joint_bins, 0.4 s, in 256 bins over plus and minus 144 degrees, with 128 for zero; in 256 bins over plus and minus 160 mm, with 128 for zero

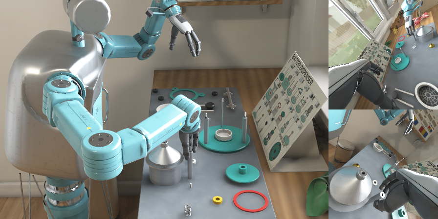R joints 93 64 -79 116 102 -59 -27, 465 -194 109, 0 0 -100, 26 97 0, 31, tips 15 24 125, 21 70 125, 4 70 125. L joints 68 51 -6 120 86 -111 9, 452 288 271, 0 -1 -100, -77 64 -1, 96, tips 15 12 123, 21 -106 124, 4 -106 125. Torso joints 199. Base. Camera 448 -1413 865, -4 89 -45, 100 3 -3

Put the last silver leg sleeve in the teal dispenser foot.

127 128 128 128 127 129 128 83 128 128 128 128 128 128 128 128 128 128 128 128 128 128 128 128 255 128 128 128 128 128 128 128 128 128 128 128 128 128
